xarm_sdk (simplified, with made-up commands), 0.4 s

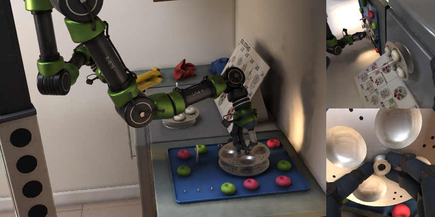R 562 -303 922, 0 0 -100, -6 100 0, 12, tips 0 -16 145, 12 15 147, -12 12 146. L 345 298 986, 18 -92 -35, 30 39 -87, 126, tips 0 75 145, 12 -74 147, -12 -74 147. Base. Camera -230 -1378 1704, 38 82 -42, 89 -45 -7
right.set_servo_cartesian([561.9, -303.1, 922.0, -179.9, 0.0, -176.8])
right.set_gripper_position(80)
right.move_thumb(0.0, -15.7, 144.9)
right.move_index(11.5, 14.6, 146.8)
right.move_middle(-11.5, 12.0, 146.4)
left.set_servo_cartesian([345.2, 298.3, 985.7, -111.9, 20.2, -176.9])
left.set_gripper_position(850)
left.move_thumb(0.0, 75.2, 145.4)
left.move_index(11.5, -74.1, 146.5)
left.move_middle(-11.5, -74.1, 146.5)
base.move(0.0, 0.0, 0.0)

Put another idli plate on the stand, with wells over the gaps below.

right.set_servo_cartesian([561.2, -303.8, 943.4, -179.9, 0.0, -176.8])
right.set_gripper_position(0)
right.move_thumb(0.0, -8.7, 142.9)
right.move_index(11.5, 7.6, 143.8)
right.move_middle(-11.5, 6.0, 144.4)
left.set_servo_cartesian([345.1, 298.3, 985.7, -111.9, 20.3, -176.9])
